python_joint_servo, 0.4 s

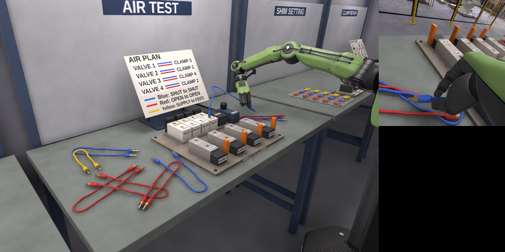R joints -58 115 45 93 65, 372 -547 920, -19 16 -97, 40 91 7, 0, tips 17 37 125, 21 56 126, 6 33 91, -11 41 107. Torso joints 607. Base. Camera 1030 623 1361, -25 -88 -39, -96 27 0
arm.servo_j([-1.010, 2.005, 0.784, 1.631, 1.140])
arm.gripper.move(0.000)
arm.move_thumb(0.017, 0.037, 0.125)
arm.move_index(0.021, 0.056, 0.126)
arm.move_middle(0.006, 0.033, 0.091)
arm.move_ring(-0.011, 0.041, 0.107)
torso.move(0.607)
base.move(0.000, 0.000, 0.000)

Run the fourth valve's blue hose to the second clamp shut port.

arm.servo_j([-1.014, 2.003, 0.784, 1.629, 1.136])
arm.move_thumb(0.017, 0.041, 0.124)
arm.move_index(0.021, 0.054, 0.126)
arm.move_ring(-0.009, 0.037, 0.104)
torso.move(0.655)
